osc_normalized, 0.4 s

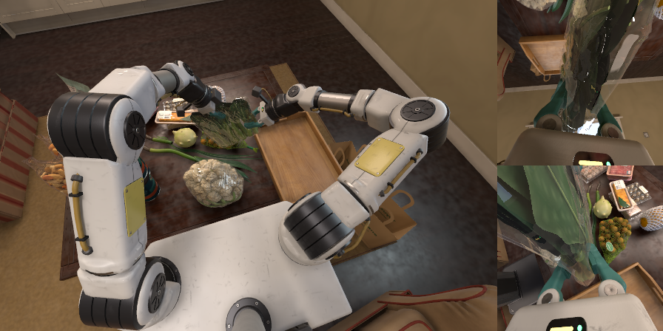R 470 -174 335, 29 73 -62, 95 -30 9, 12. L 496 -87 388, 7 -48 -87, 95 -23 21, 13. Camera -14 -22 941, 46 -14 -88, -31 -95 0

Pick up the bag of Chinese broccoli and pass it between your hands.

[-0.007, -0.091, 0.118, -0.404, 0.001, 0.121, 0.69, -0.052, -0.017, -0.034, -0.380, 0.087, 0.165, 0.65]
